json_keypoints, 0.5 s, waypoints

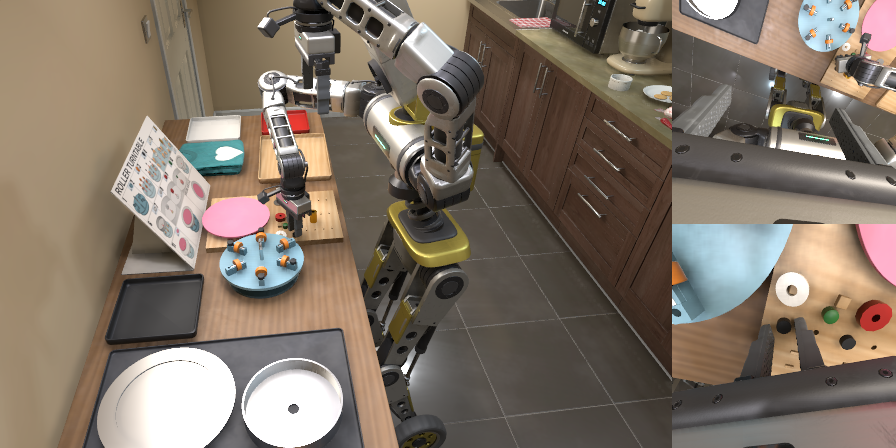R 318 -102 42, 0 0 -100, 37 -93 0, 24. L 307 152 548, 0 0 -100, 0 -100 0, 110. Base. Camera 506 1025 921, -21 -77 -60, -96 26 0
{"right": {"points": [317.9, -101.5, 161.5, 310.1, -80.9, 41.5, 326.3, -122.3, 41.6]}, "left": {"points": [306.7, 151.8, 668.1, 306.9, 86.6, 548.3, 306.7, 216.6, 548.0]}, "base": [0.0, 0.0, 0.000]}

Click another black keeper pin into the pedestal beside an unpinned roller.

{"right": {"points": [317.8, -101.5, 151.5, 309.9, -80.9, 31.5, 326.1, -122.3, 31.5]}, "base": [0.1, 0.1, 0.000]}
